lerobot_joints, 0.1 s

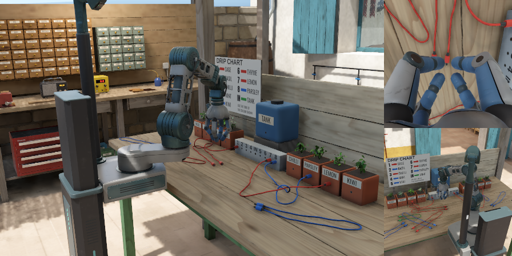R joints 24 -53 10 113 0 57 79, 513 97 968, 0 0 -100, 64 -77 0, 23, tips 0 -21 157, 21 0 158, 0 21 157, -21 0 157. Torso joints 593. Base. Camera -435 -1427 1466, 45 86 -24, 88 -48 -3
{"j1.pos": 24.2, "j2.pos": -52.8, "j3.pos": 10.5, "j4.pos": 112.7, "j5.pos": 0.0, "j6.pos": 56.6, "j7.pos": 79.0, "grip.pos": 14, "thumb_x.pos": 0.0, "thumb_y.pos": -21.1, "thumb_z.pos": 157.3, "index_x.pos": 21.2, "index_y.pos": 0.0, "index_z.pos": 157.7, "middle_x.pos": 0.0, "middle_y.pos": 20.8, "middle_z.pos": 157.4, "ring_x.pos": -21.3, "ring_y.pos": 0.0, "ring_z.pos": 157.4, "t1.pos": 593.1, "forward.pos": 0.0, "left.pos": 0.0, "turn_left.pos": 0.0}

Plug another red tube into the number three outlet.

{"j1.pos": 26.4, "j2.pos": -52.2, "j3.pos": 8.2, "j4.pos": 115.2, "j5.pos": 0.1, "j6.pos": 56.4, "j7.pos": 79.9, "grip.pos": 14, "thumb_x.pos": 0.0, "thumb_y.pos": -21.2, "thumb_z.pos": 157.1, "index_x.pos": 21.7, "index_y.pos": 0.0, "index_z.pos": 157.1, "middle_x.pos": 0.0, "middle_y.pos": 20.8, "middle_z.pos": 157.8, "ring_x.pos": -21.5, "ring_y.pos": 0.0, "ring_z.pos": 157.6, "t1.pos": 593.1, "forward.pos": 0.1, "left.pos": 0.0, "turn_left.pos": 0.0}
